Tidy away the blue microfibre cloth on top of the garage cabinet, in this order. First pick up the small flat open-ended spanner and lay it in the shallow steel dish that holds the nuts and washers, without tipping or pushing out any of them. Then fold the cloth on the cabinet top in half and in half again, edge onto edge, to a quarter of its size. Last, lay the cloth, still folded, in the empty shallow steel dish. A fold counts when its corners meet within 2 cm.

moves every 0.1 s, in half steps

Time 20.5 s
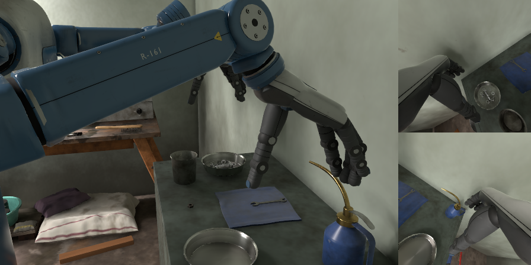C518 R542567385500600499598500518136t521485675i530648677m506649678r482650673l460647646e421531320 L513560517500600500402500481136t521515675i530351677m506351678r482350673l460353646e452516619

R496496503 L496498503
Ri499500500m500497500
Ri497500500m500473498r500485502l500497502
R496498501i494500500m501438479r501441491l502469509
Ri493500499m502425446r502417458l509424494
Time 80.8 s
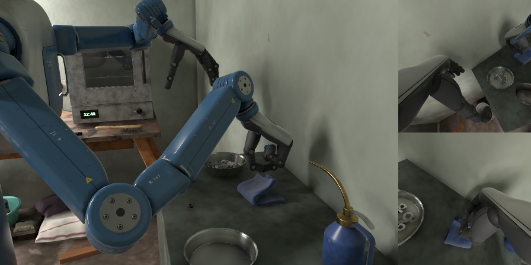C518 R545606472491600499598509515000t524554654i527571656m509564589r486561580l469559572e458589387 L492552544500600500402500481136t521515675i530351677m506351678r482350673l460353646e430513643

R468470494501500494500
R456466492500500492500
R449474491501498494500
R447488490501498494500
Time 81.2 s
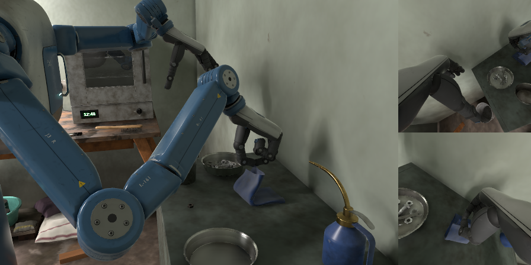C518 R538601470497600499599503515000t524555654i527571656m509564589r486561580l469559572e455590382 L492552544500600500402500481136t521515675i530351677m506351678r482350673l460353646e430513643

R447502490501500494500
R447512490501500494500
R447520492501500494500
R452528493501500494500
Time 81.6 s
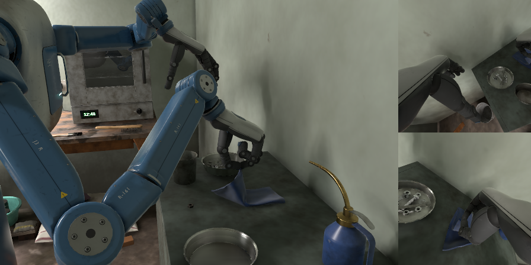C518 R529602468502600500599498515000t524555654i527571656m509564589r486561580l469559572e446593376 L492552544500600500402500481136t521515675i530351677m506351678r482350673l460353646e430513643

R454532495501500494500
R458536494501500494500
R462540493501500494500e458512473
R470540494e465508476
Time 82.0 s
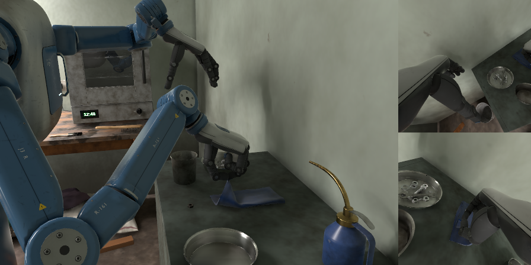C518 R519611467508600501599492515000t524555654i527571657m509564589r486561580l469559572e436597370 L492552544500600500402500481136t521515675i530351677m506351678r482350673l460353646e430514643

R477536496
R487520498
R494506499
hold
R498498500
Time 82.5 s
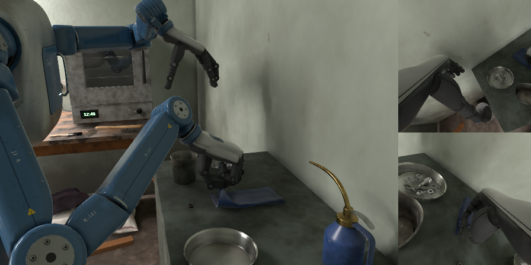C518 R516616466508600501598492515000t524555654i527571657m509564589r486561580l469559572e432598367 L492552544500600500402500481136t521515675i530351677m506351678r482350673l460353646e430513643

hold
R491500496
R484500493502500498500
R480502490
R480504492
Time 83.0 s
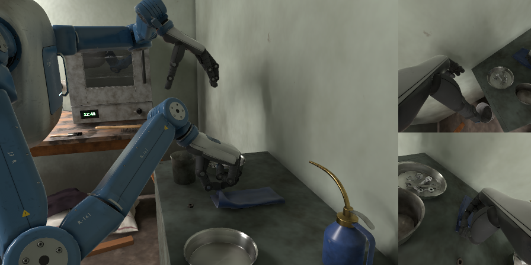C518 R514616465509600501598490515000t524555654i527571657m509564589r486561580l469559572e430597365 L492552543500600500402500481136t521515675i530351677m506351678r482350673l460353646e430513643

R480504492
R482504491
R480504492500500498500
R480502492
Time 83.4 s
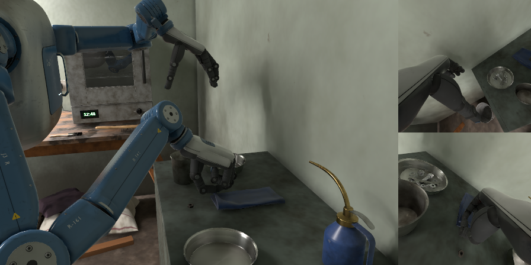C518 R510618463510599502598490515000t524555654i527571657m509564589r486561580l469559572e426597362 L492552544500600500402500481136t521515675i530351677m506351678r482350673l460353646e430513643

R487500494
hold
hold
hold
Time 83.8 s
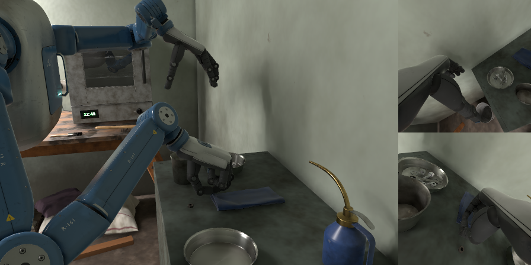C518 R509618462510599502598489515000t524555654i527571657m509564589r486561580l469559572e425597361 L492552543500600500402500481136t521515675i530351677m506351678r482350673l460353646e430514643

R492498500
R485500499
R482500500
R484500499
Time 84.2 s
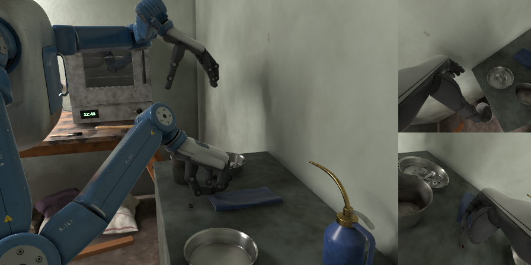C518 R507618462510599502598489515000t524555654i527571657m509564589r486561580l469559572e424597361 L492552543500600500402500481136t521515675i530351677m506351678r482350673l460353646e430513643

R490498500
hold
hold
hold
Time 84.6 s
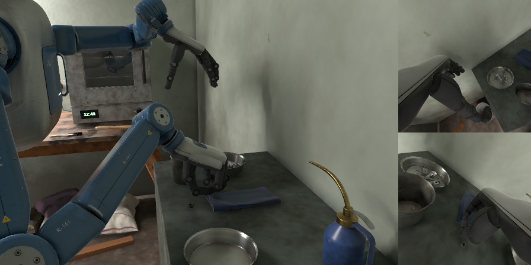C518 R506618462510599502598489515000t524555654i527571657m509564589r486561580l469559572e423597360 L492552543500600500402500481136t521515675i530351677m506351678r482350673l460353646e430513643

Li500499500
Lt525488503i501490496m500495500r500499500
Lt567446495i503472486m500476496r499489497l499498499
Lt582403470i506455471m500459488r497469487l494491494
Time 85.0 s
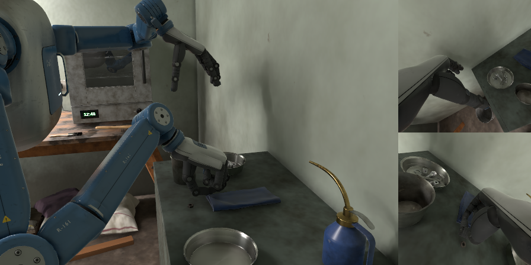C518 R506618462510599502598490515000t524555654i527571657m509564589r486561580l469559572e423597360 L492552543500600500402500481128t574482676i532333669m506333676r482342671l459352645e430513643

Lt549379442i507458467m500447474r495463481l488482486
Lt490391437i505475478m501459473r494463474l487479481
Lt468434460m501480484r496478482l489481481
Lt479478489i501494493m500493492r498491492l495492492
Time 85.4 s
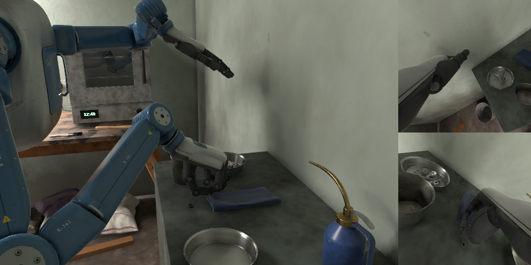C518 R506618462510599502598490515000t524555654i527571657m509564589r486561580l469559572e423597360 L492552543500600500402500481040t586356607i537303646m506285648r475299643l446331628e430513643

Lt494501504i496506506m499508507r500502502l498496496
Lt496521515i487548531m498561530r501531520l500509507
Lt484539517i487596536m500627510r506603520l507559522
Lt467555509i494611519m503631455r509633468l519603494
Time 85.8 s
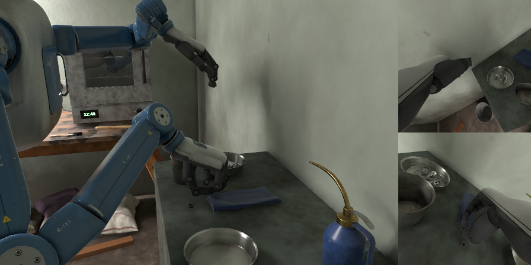C518 R506618462510599502598490515000t524555654i527571657m509564589r486561580l469559572e423597360 L492552543499600500402499481000t571385625i523377682m505391671r480378670l452373650e430513643

Lt456560495i499571501m504579429r508598432l521594452
Li500528496r504534437l505548438
Lt480522494i500504499l507509463
Lt493506495i500501500m500501496r501500491l504500488
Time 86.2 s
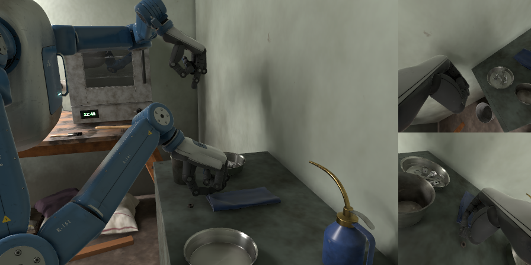C518 R506618462510599502598490515000t524555654i527571657m509564589r486561580l469559572e423597360 L492552543500600500402500481000t532436618i524425679m508438607r486443596l467445587e430513643

L500500498500502500500t497502496i501508498l502499497
L506506489500508498500t499501497r500500498
L514514479500518498500l500500499
L526524466500530498500
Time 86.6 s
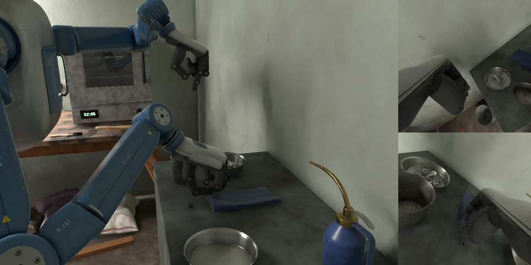C518 R506618462510599502598490515000t524555654i527571657m509564589r486561580l469559572e423597360 L494553541500600501401500488000t530437614i525432677m508438606r486443594l468445585e430515643

L534534455498538498500e508524490
L542542443498546498500e512530488
L549546436497554496500e514536487
Re506500499 L550548433495556495500
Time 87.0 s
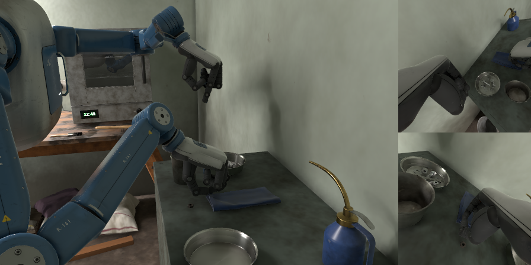C518 R506618462510599502598490515000t524555654i527571657m509564589r486561580l469559572e423597360 L505564528500600501404500526000t530437614i525432677m508438606r486443594l468445585e434520639

L550550433493556495500
L551546435493556495500
L547550436495556495500
L543548439495556493500
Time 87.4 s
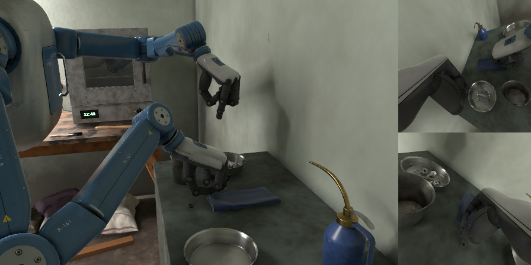C518 R506618462510599501598490515000t524555654i527571657m509564589r486561580l469559572e424597360 L516574514500600500423501563000t530437614i525432677m508438606r486443594l468445585e440526632

L539546439493552493500
L535544440493544495500
L531544441495534497500
L529546437495524497500
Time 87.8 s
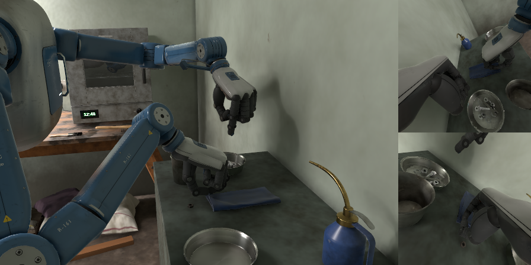C518 R506618462510599501598490515000t524555654i527571657m509564589r486561580l469559572e424597360 L523583503501600497444503583000t530437614i525432677m508438605r486443594l468445585e448533622

L527552432495516497500e535530438
L523556428497514496500e534530434
L518556427497514496500
R496498501 L515556430497514496500
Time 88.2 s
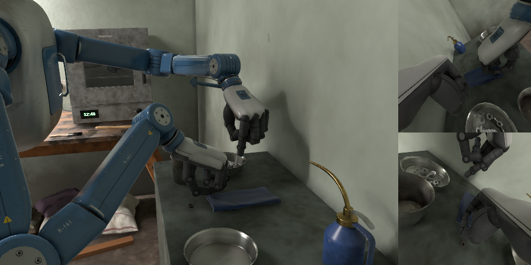C518 R506618462510599501598490515000t524555654i527571657m509564589r486561580l469559572e424597360 L530597486501600496455504589000t530437614i525432677m508438606r486443594l468445585e455539609

L512554435497514496500
L509548449500510498500
L505544462500506498500
L501538475
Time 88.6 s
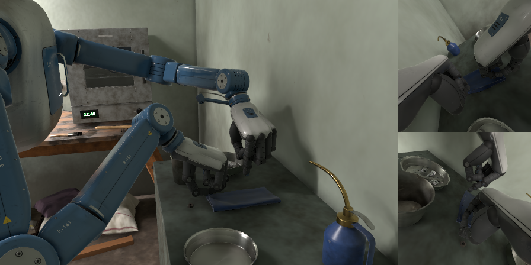C518 R506618462510599502598490515000t524555654i527571657m509564589r486561580l469559572e423597360 L533607476501600496462504592000t530437614i525432677m508438606r486443594l468445585e459546597

L499536484
L498522492
L498506498
hold
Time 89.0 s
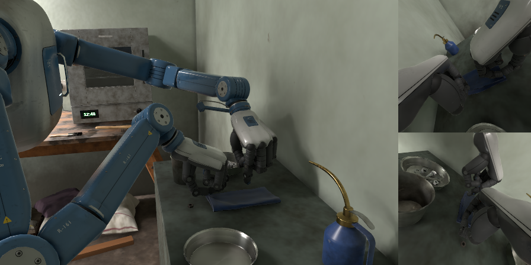C518 R506618462510599502598490515000t524555654i527571657m509564589r486561580l469559572e423597360 L533611475502600495462505592000t530437614i525432677m508438606r486443594l468445585e459549594

hold
hold
hold
L497498505
hold
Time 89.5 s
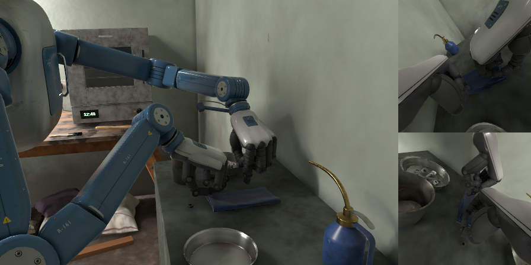C518 R506618462510599502598490515000t524555654i527571657m509564589r486561580l469559572e423597360 L533611475502600495462505592000t530437614i525432677m508438606r486443594l468445585e459549595

hold
hold
L497504505e502498498
L497512507
L500516508
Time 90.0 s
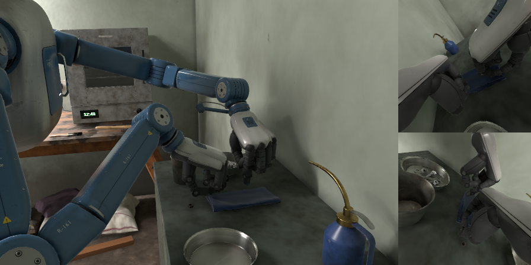C518 R506618462510599502598490515000t524555654i527571657m509564589r486561580l469559572e423597360 L533613476502600495462505592000t530437614i525432677m508438605r486443594l468445585e459549595

L500516508
L498516509
L497516507
L497508505
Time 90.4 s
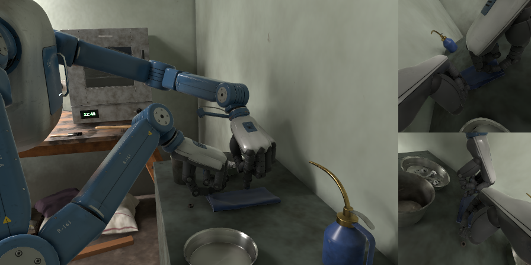C518 R506618462510599502598490515000t524555654i527571657m509564589r486561580l469559572e423597360 L533616477502600495462505592000t530437614i525432677m508438606r486443594l468445585e458551596

hold
hold
hold
L498502500
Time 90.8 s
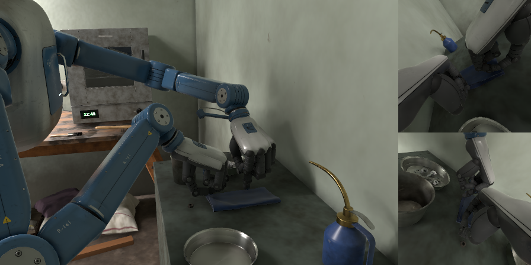C518 R506618462510599502598490515000t524555654i527571657m509564589r486561580l469559572e423597360 L533617477502600495462505592000t530437614i525432677m508438605r486443594l468445585e458551596

L500506498
L499508496
L497506496
hold
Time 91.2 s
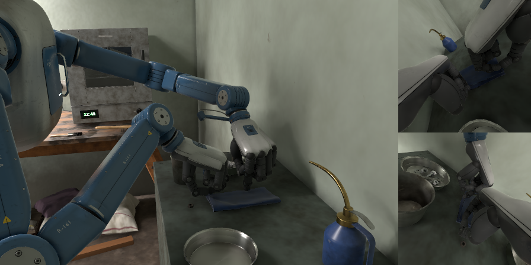C518 R506618462510599502598490515000t524555654i527571657m509564589r486561580l469559572e423597360 L533619476502600495462505592000t530437614i525434676m508438606r486443594l468445585e458552595

Li499497501
hold
hold
L497498505485500495500i499496501
L496494509471500487500
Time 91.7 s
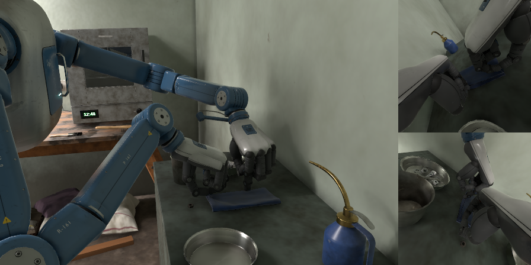C518 R506618462510599502598490515000t524555654i527571657m509564589r486561580l469559572e423597360 L533618476504599489462512592000t530437614i524432677m508438606r486443594l468445585e456554596

L492496514465500486500i499497501
L494496511465500486500
L496506509476498490500i500501500e467540521
L496510503i500503499e487518505
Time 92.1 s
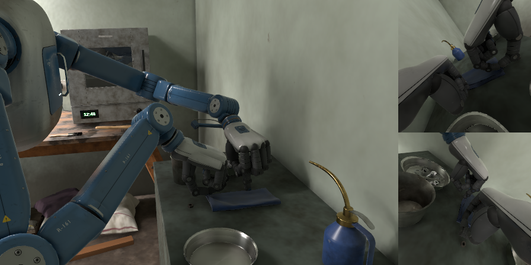C518 R506618462510599502598490515000t524555654i527571657m509564589r486561580l469559572e423597360 L533618477512595471464532588000t530437614i524430678m508438605r486443594l468445585e447564605

L498506498e499508494
Le501506494
Li500501500
hold
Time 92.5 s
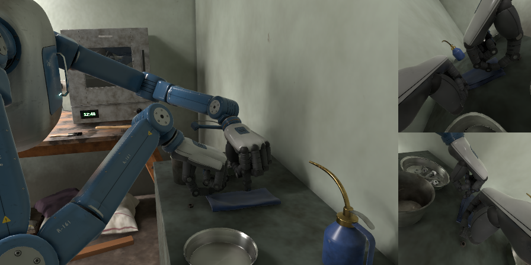C518 R506618462510599502598490515000t524555654i527571657m509564589r486561580l469559572e423597360 L533619476513594469463533587000t530437614i524432677m508438605r486443594l468445585e447564605

hold
R496498501
R491498498
R489498498
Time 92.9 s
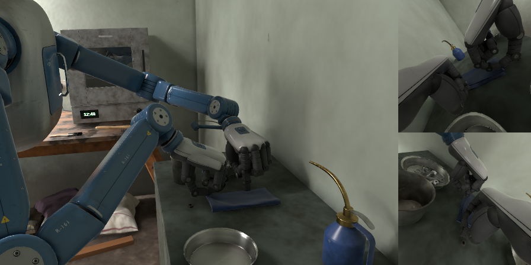C518 R505618462510599502598490515000t524555654i527571657m509564589r486561580l469559572e423597360 L533619476513594469463533587000t530438614i525433677m508438605r486443594l468445585e447564605

R489498498
R490498500
R490498500
Li500499500
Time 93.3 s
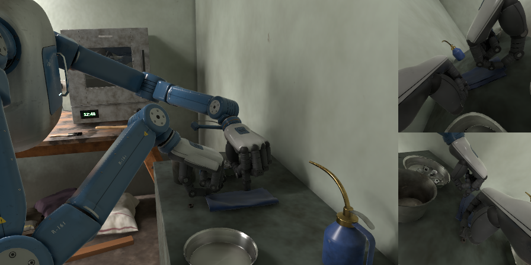C518 R503618461510599502598489515000t524555654i527571657m509564589r486561580l469559572e422597359 L533619476513594469463533587000t530438614i525433677m508438605r486443594l468445585e447564605

R496496501
Li500498501
hold
Li499496501
hold
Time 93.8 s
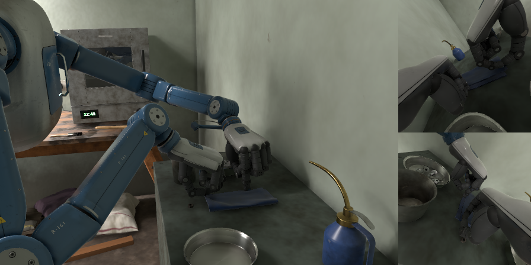C518 R503618461510599502598490515000t524555654i527571657m509564589r486561580l469559572e422597359 L533619476513594469463533587000t530438614i525434676m508438605r486443594l468445585e447564605

hold
R496498503 Li499495502
hold
R498498502
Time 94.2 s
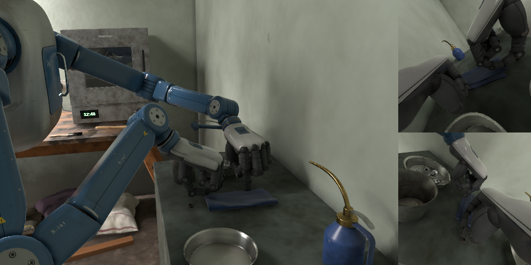C518 R503618461510599502598490515000t524555654i527571657m509564589r486561580l469559572e422597359 L533619476513594469463533587000t530438614i524431677m508438605r486443594l468445585e447564605

hold
R498498502 L498500502i500499500
hold
Rt503517491i504485489m500500501r499500500l500500501
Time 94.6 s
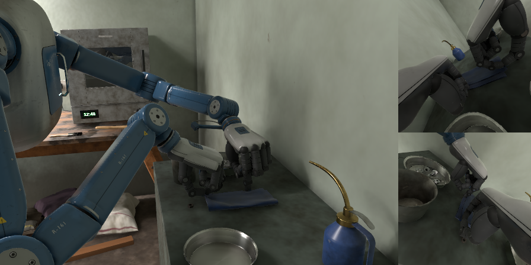C518 R503618461510599502598490515000t524555654i527571657m509564589r486561580l469559572e422597359 L533619476513594469463533587000t530438614i524430677m508438605r486443594l468445585e447564605

Rt501504497i500500495m500500503r499500504l501499502 Li500501500
Rt500490501i498516499m500499508r500497512l501498506
Rt500483501i498519501m500498509r500499508l501498506 Li500502500
Rt499482502i497521502r500499504
